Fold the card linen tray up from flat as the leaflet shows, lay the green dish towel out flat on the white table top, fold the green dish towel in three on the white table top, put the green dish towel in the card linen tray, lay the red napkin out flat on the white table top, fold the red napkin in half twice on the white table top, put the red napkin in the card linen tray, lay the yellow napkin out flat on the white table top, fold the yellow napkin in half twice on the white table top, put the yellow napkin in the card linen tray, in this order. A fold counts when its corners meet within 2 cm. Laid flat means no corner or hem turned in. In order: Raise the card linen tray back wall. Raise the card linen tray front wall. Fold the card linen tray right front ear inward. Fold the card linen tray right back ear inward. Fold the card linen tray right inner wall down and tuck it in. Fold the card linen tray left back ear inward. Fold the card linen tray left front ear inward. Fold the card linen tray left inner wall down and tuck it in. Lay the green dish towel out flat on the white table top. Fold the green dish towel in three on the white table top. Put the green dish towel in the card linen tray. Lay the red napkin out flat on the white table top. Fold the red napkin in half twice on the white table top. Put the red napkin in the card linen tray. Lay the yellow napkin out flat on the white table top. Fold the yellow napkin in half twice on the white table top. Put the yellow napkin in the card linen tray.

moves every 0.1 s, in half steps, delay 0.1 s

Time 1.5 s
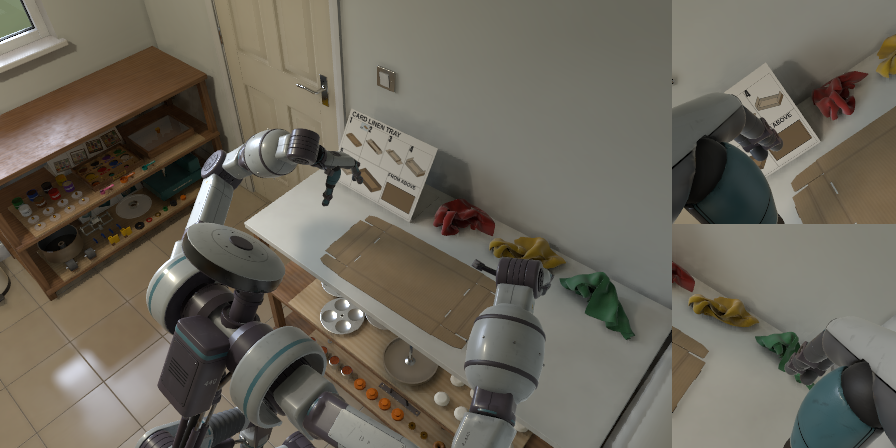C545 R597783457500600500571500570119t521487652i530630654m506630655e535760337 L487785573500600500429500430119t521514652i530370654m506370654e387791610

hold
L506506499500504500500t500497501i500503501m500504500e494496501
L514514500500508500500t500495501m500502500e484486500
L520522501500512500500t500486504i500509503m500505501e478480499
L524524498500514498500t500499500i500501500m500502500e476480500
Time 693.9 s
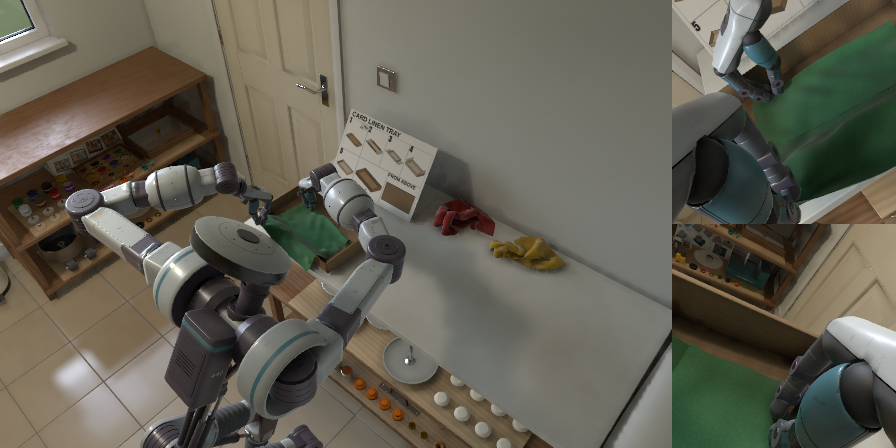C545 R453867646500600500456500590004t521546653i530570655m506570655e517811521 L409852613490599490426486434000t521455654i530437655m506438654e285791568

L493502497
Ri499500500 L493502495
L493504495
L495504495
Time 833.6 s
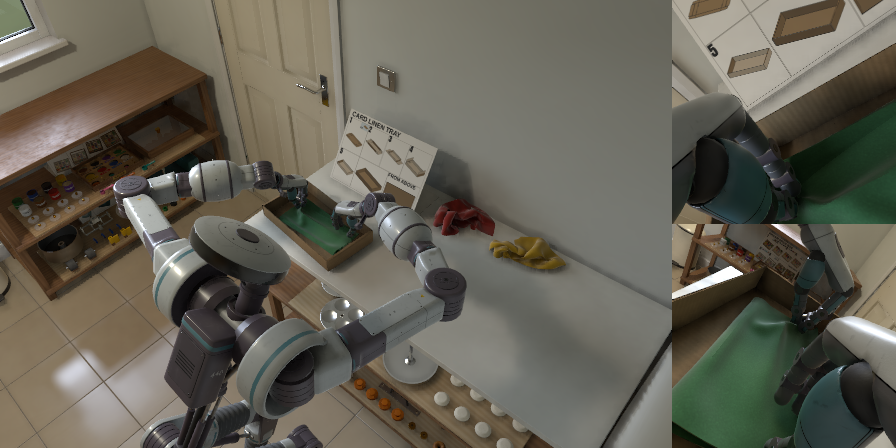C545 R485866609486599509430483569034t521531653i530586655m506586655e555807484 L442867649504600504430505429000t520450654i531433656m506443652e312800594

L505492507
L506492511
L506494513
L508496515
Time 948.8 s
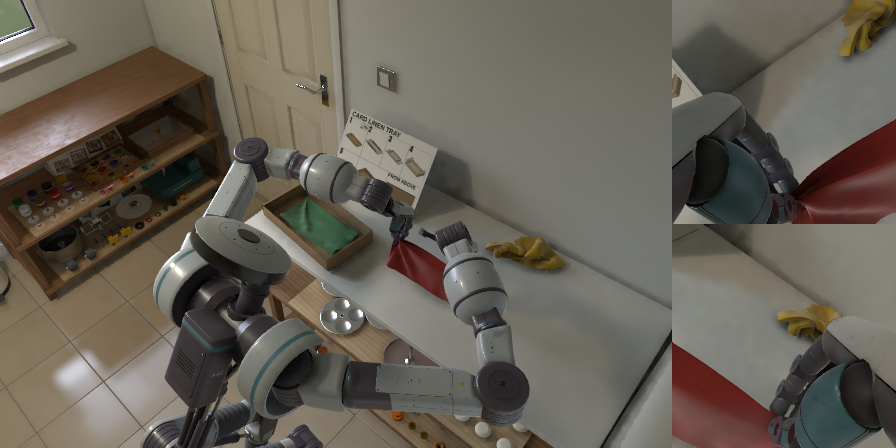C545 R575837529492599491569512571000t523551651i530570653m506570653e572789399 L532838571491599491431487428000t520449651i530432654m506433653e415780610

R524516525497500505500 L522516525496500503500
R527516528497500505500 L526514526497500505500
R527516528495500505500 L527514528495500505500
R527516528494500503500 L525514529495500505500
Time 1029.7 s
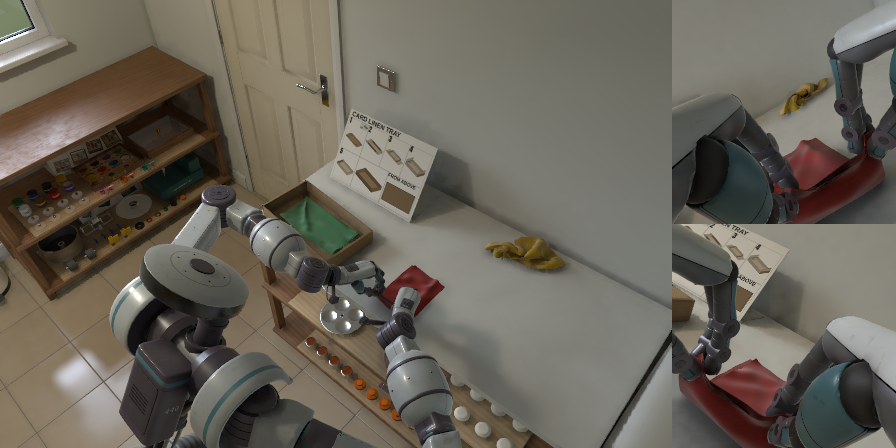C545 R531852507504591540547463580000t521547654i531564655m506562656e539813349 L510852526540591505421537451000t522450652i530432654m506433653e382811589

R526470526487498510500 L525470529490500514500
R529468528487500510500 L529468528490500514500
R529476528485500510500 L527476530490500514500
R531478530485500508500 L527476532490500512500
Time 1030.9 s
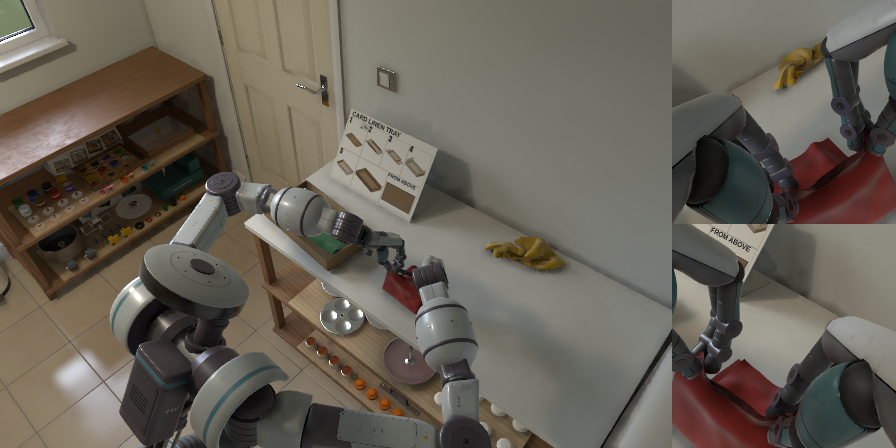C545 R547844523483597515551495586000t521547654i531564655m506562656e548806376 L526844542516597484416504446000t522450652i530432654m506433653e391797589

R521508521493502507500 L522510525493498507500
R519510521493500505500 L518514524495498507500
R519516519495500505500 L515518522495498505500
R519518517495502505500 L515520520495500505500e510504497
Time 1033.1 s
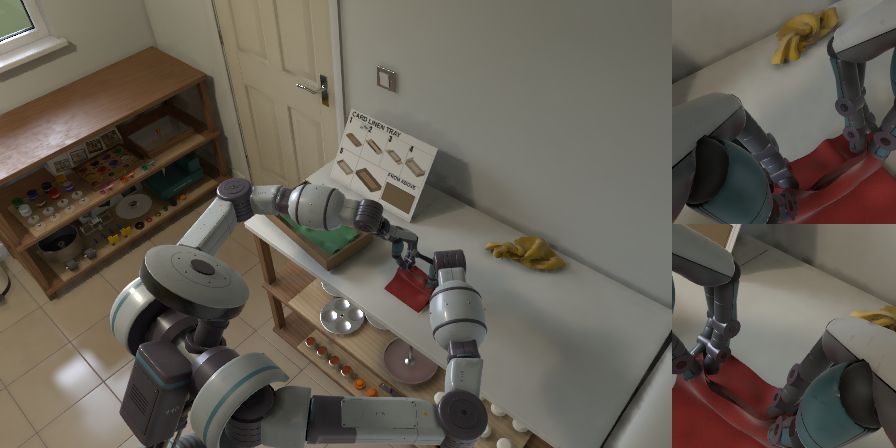C545 R556854533471596504553513584000t521547654i531564655m506562656e550809395 L536854553505596471418487444000t522450652i530432654m506433653e400802585

R512518514495502505500 L515520516495498505500
R515520516495502505500 L515522518495498505500
R515522516494502503500 L517524518497498507500
R515522516494502503500 L517524518497496507500
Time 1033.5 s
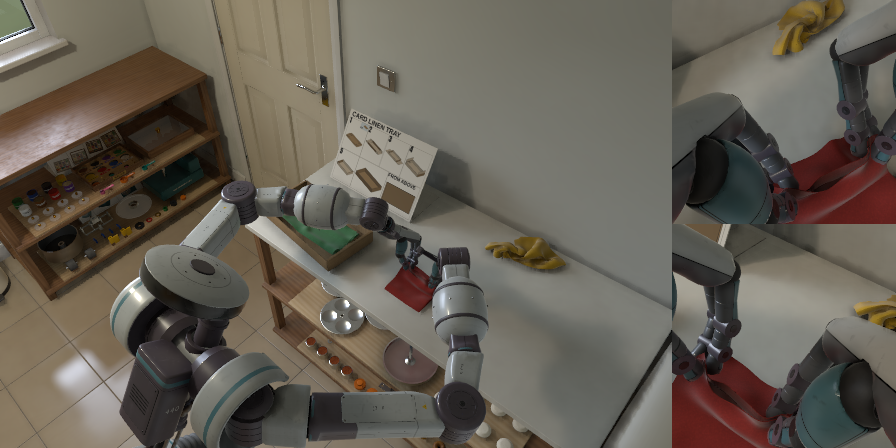C545 R559858536467594500554518582000t521547654i531564655m506562656e550810400 L539858556502594467419482444000t522450652i530432654m506433653e403804584

R517522516496502503500 L517520516
R515520516496502503500 L513518516498498502500
R510518515 L512516514498500502500e515500492
R512514510496500501500 L510516513498500502500
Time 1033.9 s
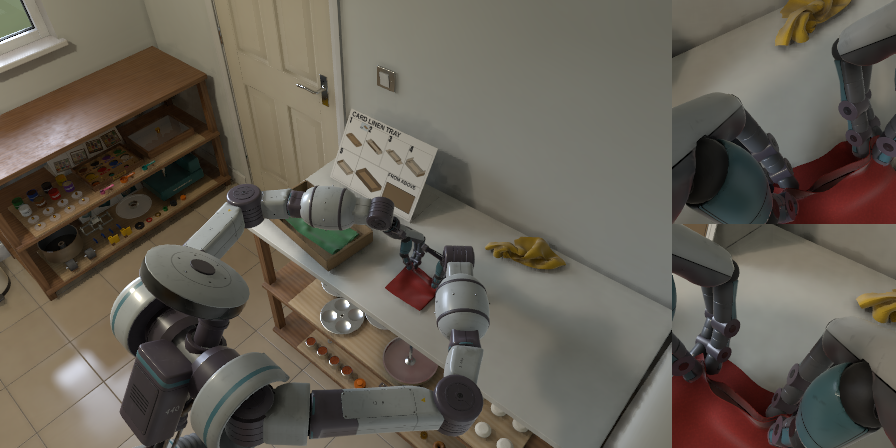C545 R562862540465594498554522581000t521547654i531564655m506562656e549812406 L542862559499594465421478443000t522450652i530432654m506433653e407806582

R511512508 L509512509498500502500
L505510505
R502502502500500500500
R502498500
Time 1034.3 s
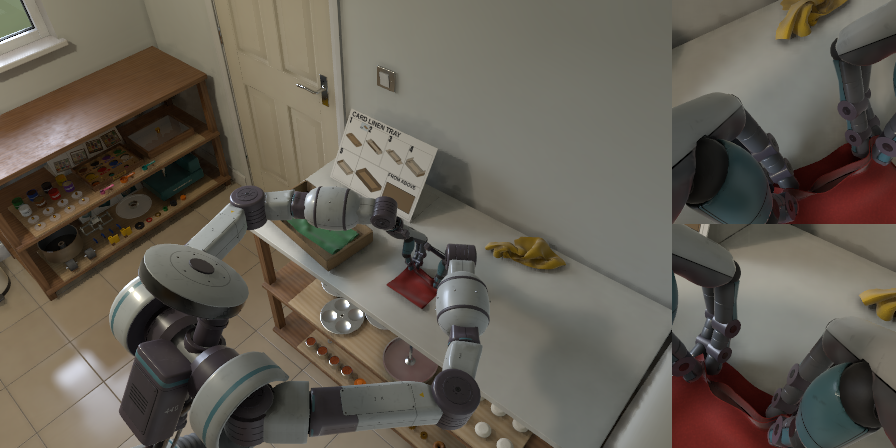C545 R563865542464593496554524580000t521547654i531564655m506562656e549812409 L544865561497593464421476443000t522450652i530432654m506433653e409806581

hold
R500500500
hold
L500500502
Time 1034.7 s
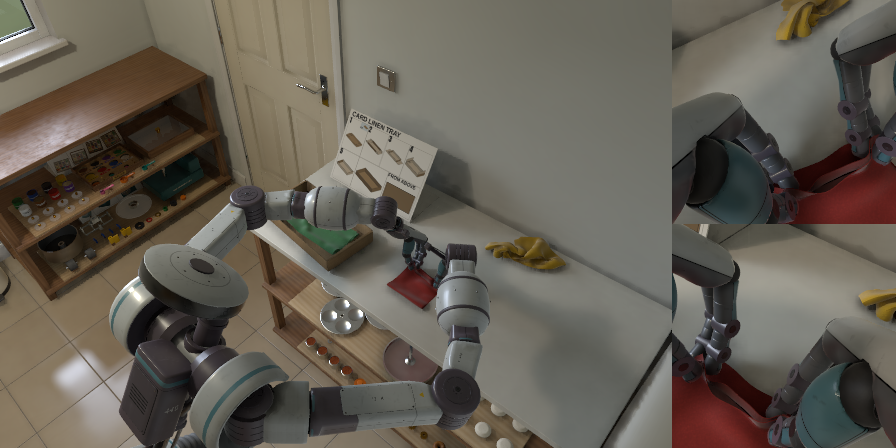C545 R564865542464593496554524581000t521547654i531564655m506562656e549812409 L544865561498593464421476443000t522450652i530432654m506433653e409806581

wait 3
L498500502
R500502502 L501502504
R501504504498500498500 L503504506502500502500
R503508506497500496500 L505506505
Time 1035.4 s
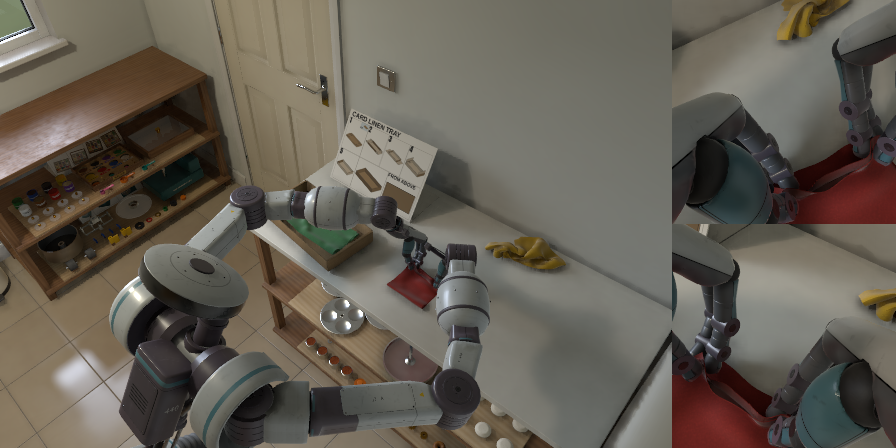C545 R564865542464593496554524581000t521547654i531564655m506562656e549812409 L544865562498593464421476443000t522450652i530432654m506433653e409806581

R505506505 L505504503502500502500
R503504504t502519493i498488495m500494496 L503504504t501489496i499509496m500502499
R503502504t501510496i498495498m500500498 L503502504t501496499i499505498m500499500
R503500504t501505498i498500499m500502499 L503500504t500505501i500498500m500495501
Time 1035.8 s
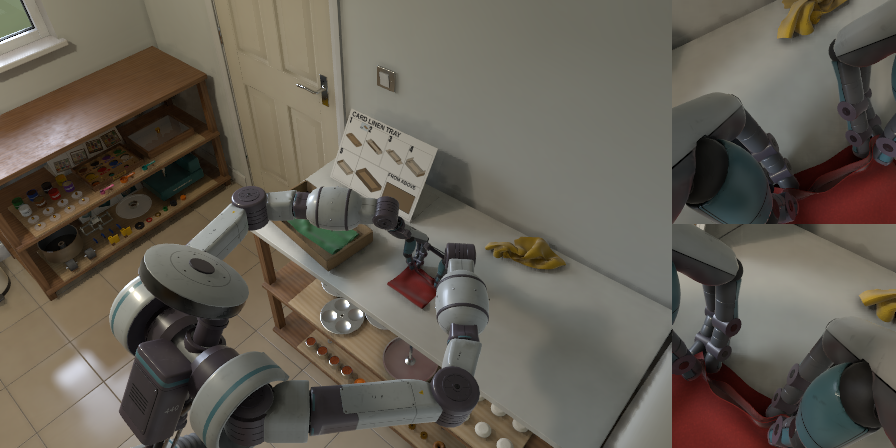C545 R564866543465594495555524580000t521547654i531564655m506562655e549812411 L545866562497594465422476443000t522450652i530432654m506433653e411806580

R505500505t501499499i499508500m500507499 L505500503t500509501i500495500m500493501
R505500505t501502500i500502499m500504500 L505500505t500508501
R505500505t501497500i500505499m500507500 L505500507t500508501i500493501m500494501
R505498505t500498500i500502499m500503500 L505498507t500503501i500497501m500497501
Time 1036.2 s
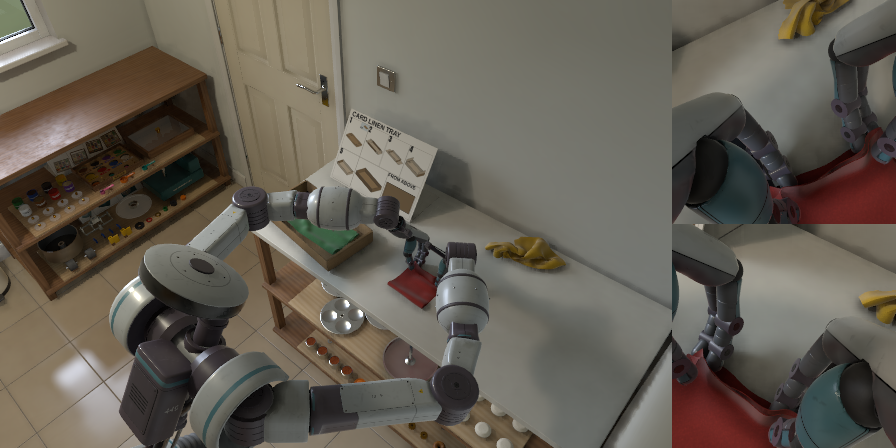C545 R565866544465594495555524580000t521548653i530569655m506568654e548812412 L546866563497594465422476443009t521457653i530427654m506427654e411806580

R505496505t500494500i500505500m500505500 L505496507t500505500i500495500m500495500
R505494507t500497500i500502500m500502500 L505494505t500502500i500498500m500498500
R505490507502500498500t500495500i500504500m500504500 L505490505502500498500t500504500i500496500m500496500
R507484505504500497500t500493500i500506500m500507500 L503484506503500495500i500497500
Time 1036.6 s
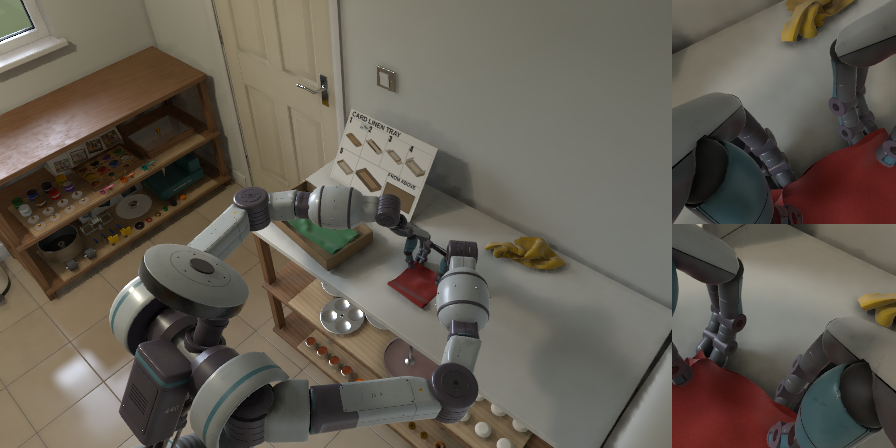C545 R566866545465594495554524580009t521544653i530573654m506573654e548812414 L547865565497594465422476443020t521462653i530422655m506422654e412806579

R506476501506500497500t500492500i500508500m500508500 L499476508503500495500
R506478499 L497478507
R504488497 L498488502
hold
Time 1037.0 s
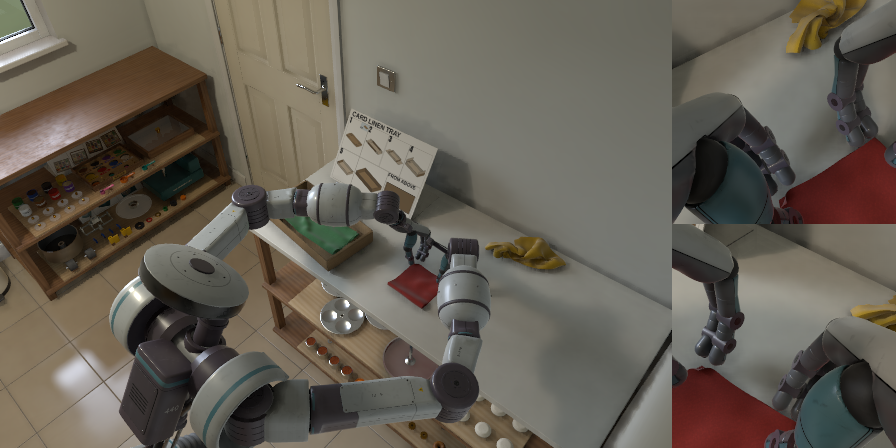C545 R567861546467594498555521581024t521536653i530580654m506580654e548811413 L547861566499594467421479442025t521464653i530419655m506419655e411805580

hold
hold
R501490496501498496500 L496490501504502497500t500501500m500499500
R503480491503494491500t500499500i500501500m500501500e506486485 L492480501508504497500i500499500
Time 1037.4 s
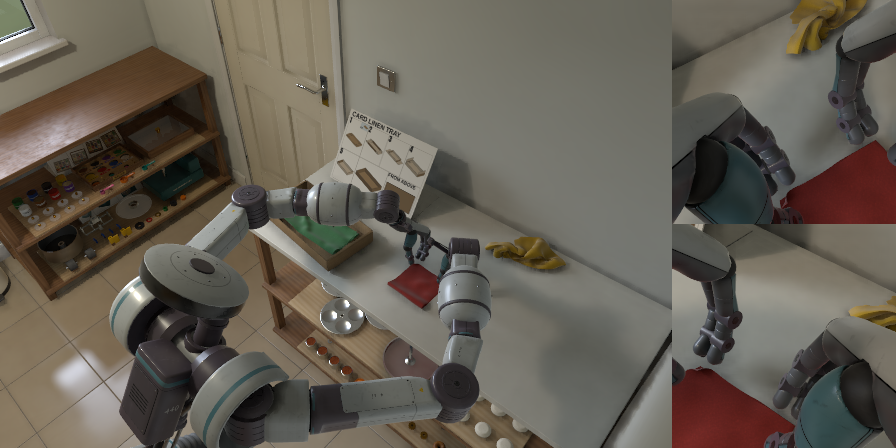C545 R568861545467594498555521581025t521535653i530581654m506581654e549811413 L547861566499594467421479442025t521464653i530419655m506419655e411805580

R504472487504492489500e505482479 L488474504510506497500t500502500m500499500e487476510
R502472484504492489500t500498500i500502500m500502500 L486474502512508498500t500501500
R503472481504492489500 L483468505514508496500t500502500i500499500m500499500
R502476475504492489500t500498500i500502500m500502500 L476474504514508496500
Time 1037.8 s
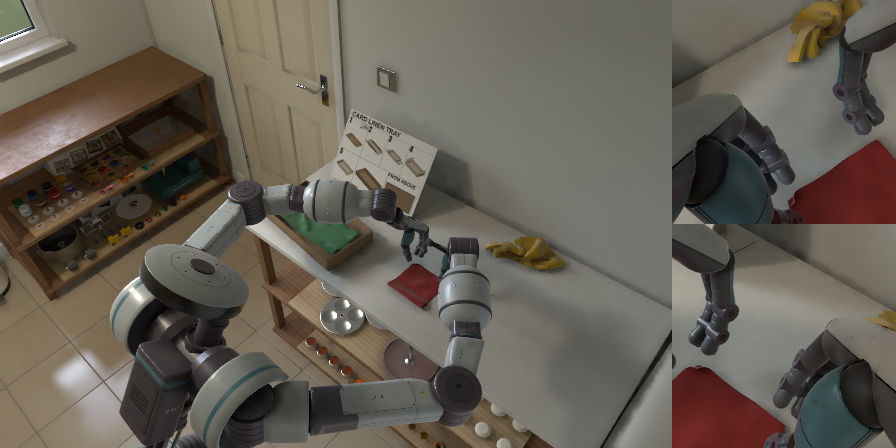C545 R569856543474596499552515584027t521534653i530582654m505582654e549808409 L545856567500596474418485444027t521466653i530418655m506418655e408801582

R502476475504494487500 L472472504512510496500t500502500i500498500m500498500
R504476471504494487500t500498500i500502500m500502500 L466474503512512496500i500499500m500499500
R501478469504494489500 L462476502512514496500t500502500i500498500m500498500
R501478465505494491500t500498500i500502500 L458478502509514495500t501501500i500499500
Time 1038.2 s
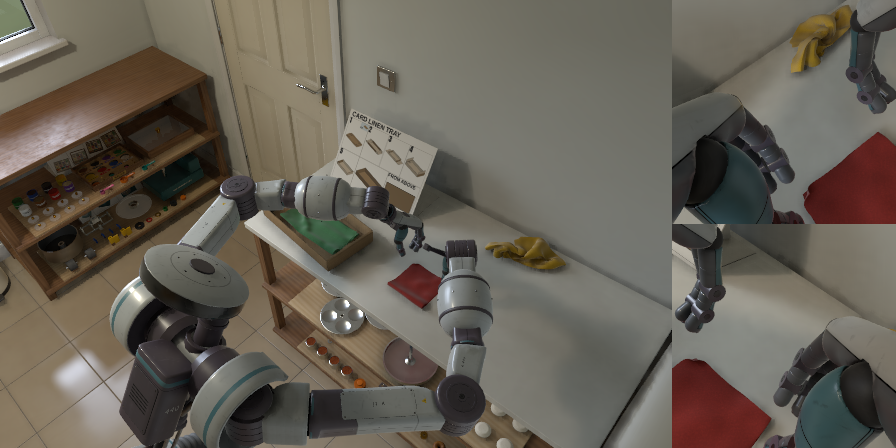C545 R570852538483598501549508587031t521533653i530584654m505584654e550807401 L540851568501598483414492449030t521468653i530417655m506417655e402798585

R497482466505496491500m500501500 L453482499509514495500t501502500i500498500m500498500
R495486464505496491500t501498500m500501500 L451484499508512497500t500501500i500499500m500499500e446488516
R493490467505496491500 L453488499508510497500t500502500i500498500m500498500
R493492467503496491500i500501500m500501500 L456488501508510497500t500501500i500499500m500499500
